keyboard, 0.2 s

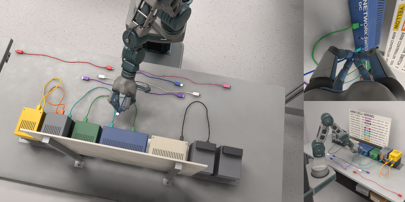R -130 1153 376, -27 72 -65, -85 -49 -20, 9, tips 0 -19 155, 9 0 151, 0 8 151, -20 0 156. Base. Camera 1248, 1 94 34, 100 -1 0

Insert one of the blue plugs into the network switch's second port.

> d9 f22 s23 q6 x9
